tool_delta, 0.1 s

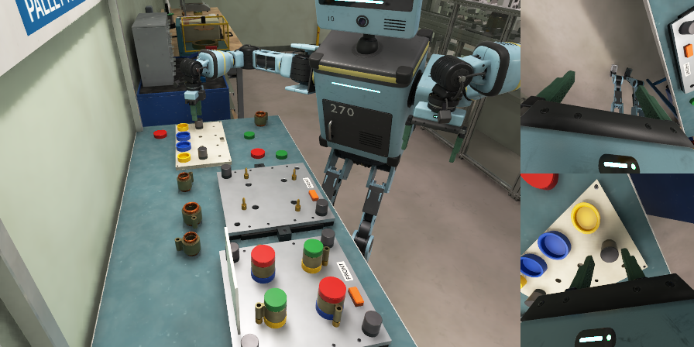R -282 631 1430, 0 100 0, 19 0 98, 49. L 446 462 811, 0 100 0, -83 0 55, 110. Base. Camera 1589, 0 55 84, 100 0 0

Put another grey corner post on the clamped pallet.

R497504512 L500500500 B500500500
